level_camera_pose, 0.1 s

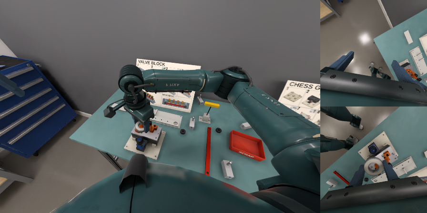R -75 358 251, 1 100 0, -75 1 66, 51. L -460 187 217, -13 97 22, 87 0 50, 110. Base. Head -10 45. Camera 1397, 0 71 71, 100 0 0
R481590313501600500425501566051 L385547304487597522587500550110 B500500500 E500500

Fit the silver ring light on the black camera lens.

R477594309500600500422500562041
